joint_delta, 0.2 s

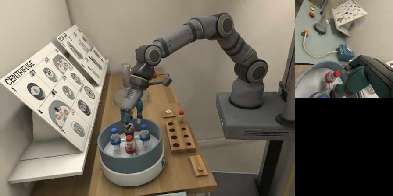R joints -21 35 24 70 -2 41 -20, 494 386 188, 1 1 -100, 54 84 1, 20, tips 13 17 105, 13 62 106, 5 37 62. Torso joints 529. Base. Camera 339 905 563, 17 -87 -47, -99 -15 -9

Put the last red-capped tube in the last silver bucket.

R544442519586528478474501t500499500i500500500m500500500 B500500500
